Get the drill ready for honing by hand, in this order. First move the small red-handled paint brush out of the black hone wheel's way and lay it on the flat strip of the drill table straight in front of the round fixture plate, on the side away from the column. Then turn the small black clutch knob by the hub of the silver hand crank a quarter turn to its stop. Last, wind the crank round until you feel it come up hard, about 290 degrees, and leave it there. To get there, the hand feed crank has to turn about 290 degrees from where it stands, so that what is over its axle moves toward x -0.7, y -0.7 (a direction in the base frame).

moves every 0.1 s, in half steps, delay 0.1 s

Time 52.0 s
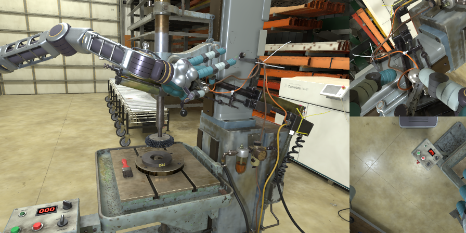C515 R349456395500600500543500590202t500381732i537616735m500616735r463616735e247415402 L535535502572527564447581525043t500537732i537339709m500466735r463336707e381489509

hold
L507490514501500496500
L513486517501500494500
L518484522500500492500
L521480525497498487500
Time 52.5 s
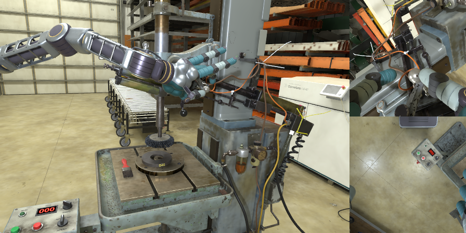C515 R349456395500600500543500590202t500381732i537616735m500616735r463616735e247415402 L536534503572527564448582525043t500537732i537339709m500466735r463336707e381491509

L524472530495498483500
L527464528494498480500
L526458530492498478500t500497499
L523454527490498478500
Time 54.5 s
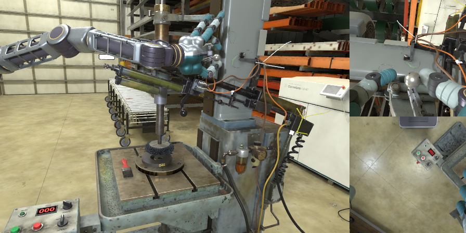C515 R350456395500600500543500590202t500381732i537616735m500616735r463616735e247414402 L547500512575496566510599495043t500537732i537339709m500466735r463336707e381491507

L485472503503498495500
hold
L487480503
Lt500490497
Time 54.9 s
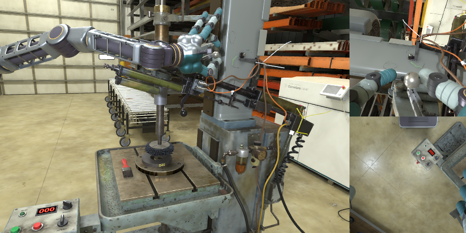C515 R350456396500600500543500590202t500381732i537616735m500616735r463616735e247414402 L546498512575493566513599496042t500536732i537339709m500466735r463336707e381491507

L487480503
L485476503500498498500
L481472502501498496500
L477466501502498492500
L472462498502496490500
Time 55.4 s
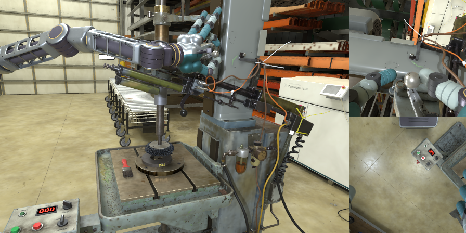C515 R350456396500600500543500590202t500381732i537616735m500616735r463616735e247414402 L545496512575491566515599496042t500536732i537339709m500466735r463336707e381490507

L468458495502494488500t500491497
L463456492502494488500
L461456492503494486500
L459456491503492486500
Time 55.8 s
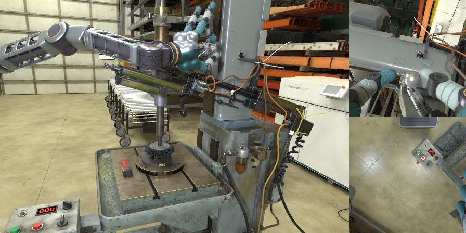C515 R350456396500600500543500590202t500381732i537616735m500616735r463616735e247414402 L540491511572484568524597498043t500537732i537339709m500466735r463336707e380488506

L457460491501492486500
L457462489501494486500
L455466488503494486500
L455468489503494486500
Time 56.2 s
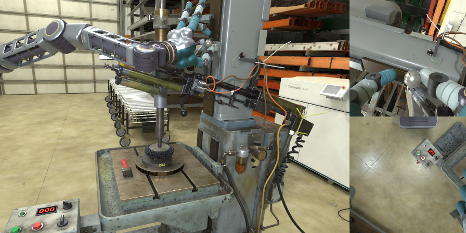C515 R350456396500600500543500590202t500381732i537616735m500616735r463616735e247415402 L534486509568476570533594500043t500537732i537339709m500466735r463336707e379486505

L456470487503496484500e502512488
L456472485503496484500
L458476487503496486500t500491497
L462480488502496490500
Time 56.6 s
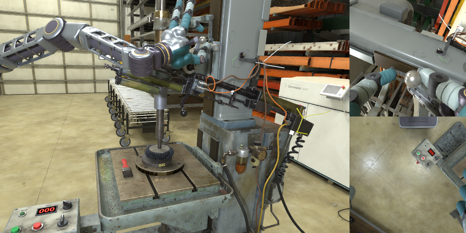C515 R350456396500600500543500590202t500381732i537616735m500616735r463616735e247414402 L527483507564468570543590502043t500537732i537339709m500466735r463336707e379485505

L470482489502496492500e495508474
L475484491501496494500e494510470
L479486492
L485486495500498498500
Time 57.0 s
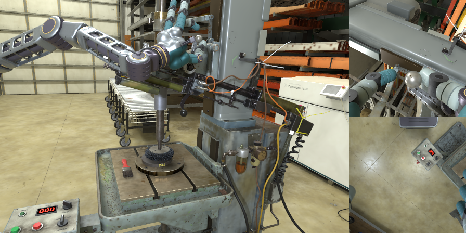C515 R350456396500600500543500590202t500381732i537616735m500616735r463616735e247415402 L524482505562465570546589504043t500537732i537339709m500466735r463336707e378484502

hold
hold
L483486494500500498500
L477486491501500496500
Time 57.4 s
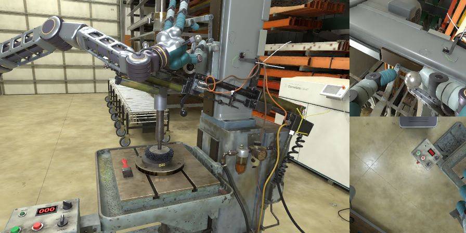C515 R350456396500600500543500590202t500381732i537616735m500616735r463616735e247415402 L523482505561464570547588504043t500537732i537339709m500466735r463336707e378484502

L472486488501498494500
L470486486502498492500e497510477
L470488486502498492500e496508472
L472488486501498494500e497508477
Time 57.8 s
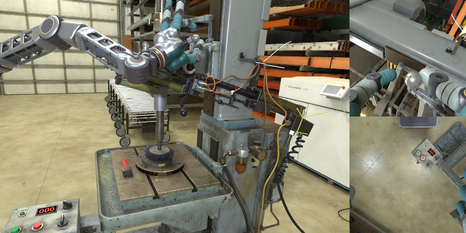C515 R350456396500600500543500590202t500381732i537616735m500616735r463616735e247415402 L520481504559460570551586505043t500537732i537339709m500466735r463336707e377483500

L474490486501498496500e498510481
L476492487501500496500
L476490487
Lt500488496
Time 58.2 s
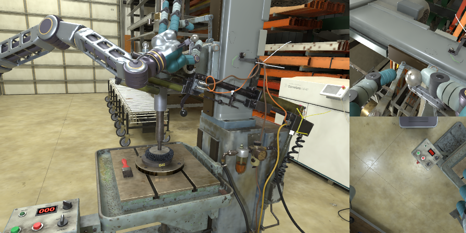C515 R350456396500600500543500590202t500381732i537616735m500616735r463616735e247415402 L519482503558458569553584506046t500540732i537339709m500466735r463336707e377483499

L481484492498498498500t500487496
Lt500485496
hold
L483484492t500484496
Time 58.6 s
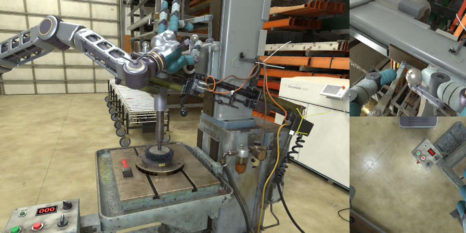C515 R350456396500600500543500590202t500381732i537616735m500616735r463616735e247415402 L518482503558458570554584506046t500540733i537339709m500466735r463336707e377484499

Lt500483495
L484482490
L484478490t500482495
L484474490
L484472490t500481494
L484470490
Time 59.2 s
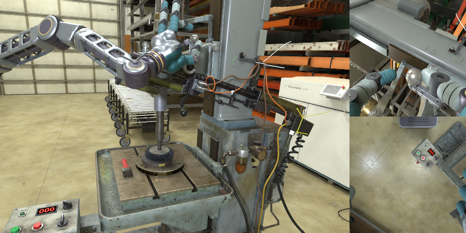C515 R350456396500600500543500590202t500381732i537616735m500616735r463616735e247415402 L518482503558458570553584506046t500540733i537339709m500466735r463336707e376483499

L484466490t500480494
L484464490t500479494
L484464490t500478493
L484464490
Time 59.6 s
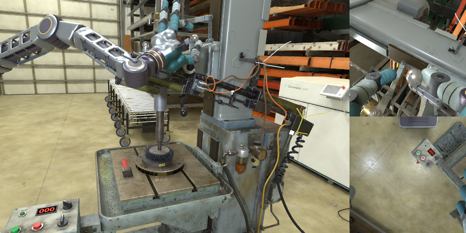C515 R350456396500600500543500590202t500381732i537616735m500616735r463616735e246415402 L518482503558459570552585506047t500541733i537339709m500466735r463336707e376483499

Lt500477493
Lt500476493
Lt500475492
hold
Lt500474492
Lt500474491
L488470491t500473491
L489474494t500472491
L493476494
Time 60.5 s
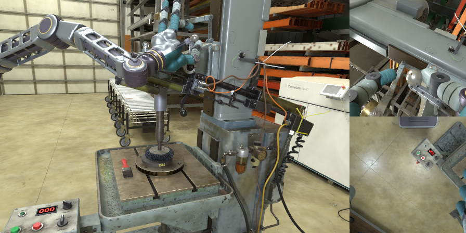C515 R350456396500600500543500590202t500381732i537616735m500616735r463616735e246415402 L519482503558459571552585506045t500539732i537339709m500466735r463336707e376483498

L495476495t500474491
L495472495
L495468495t500478492
L493466494t500480493
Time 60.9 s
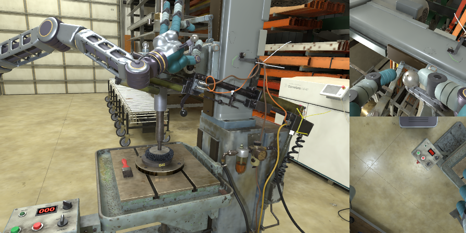C515 R350456396500600500543500590202t500381732i537616735m500616735r463616735e246415402 L521483503558459571553585506039t500533731i537339709m500466735r463336707e377486498

L491466496t500482494
L487470495t500483494
Lt500484495
Lt500485495
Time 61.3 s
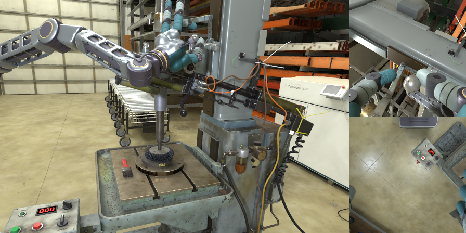C515 R350456396500600500543500590202t500381732i537616735m500616735r463616735e246415402 L522481503558459570553584506038t500532730i537339709m500466735r463336707e377487497

Lt500486496
Lt500487496
L484476497t500488496
Lt500488496
L482478496t500489496
L480480496
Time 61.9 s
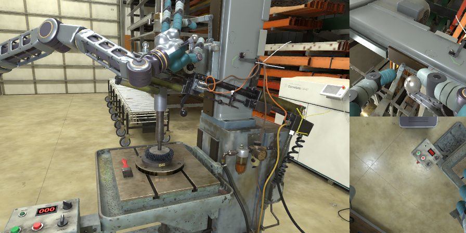C515 R350456396500600500543500590202t500381732i537616735m500616735r463616735e247415402 L521481503558458570554584506040t500534731i537339709m500466735r463336707e377486498

L478482495t500490497
L479484493
L477486493t500489497
L475488493t500489496
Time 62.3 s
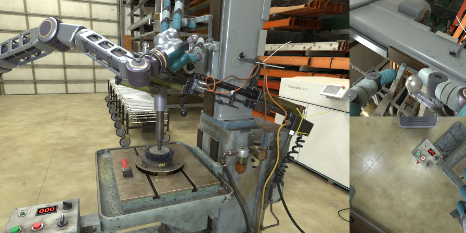C515 R350456396500600500543500590202t500381732i537616735m500616735r463616735e247415402 L521481503558458570554584506043t500537732i537339709m500466735r463336707e377485498

L475490495
hold
hold
hold
L481490494t500486495
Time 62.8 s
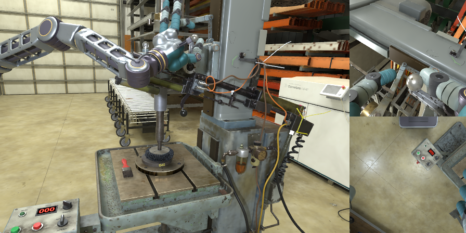C515 R350456396500600500543500590202t500381732i537616735m500616735r463616735e246415402 L520481503557457570555583506044t500538733i537339709m500466735r463336707e377485498

hold
Lt500485494
hold
L479490493
L477490493t500485494
L475490491
